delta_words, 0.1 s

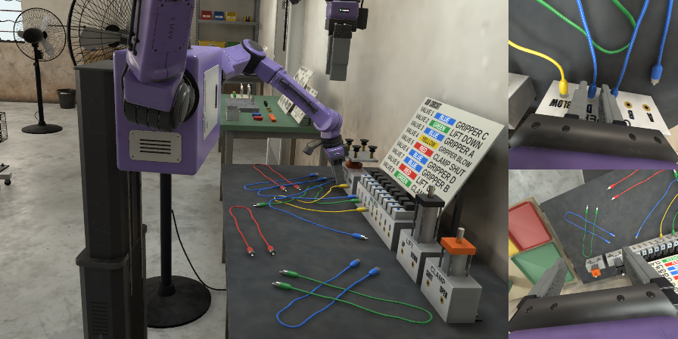R 158 82 907, 0 100 0, 8 0 100, 94. L 315 499 1532, 28 96 2, -8 0 100, 23. Base. Camera 541, 2 30 95, 100 -5 0

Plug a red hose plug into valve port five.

R right 1 tipaway 0 L left 7 up 17 near 1 cw 1 B500500500
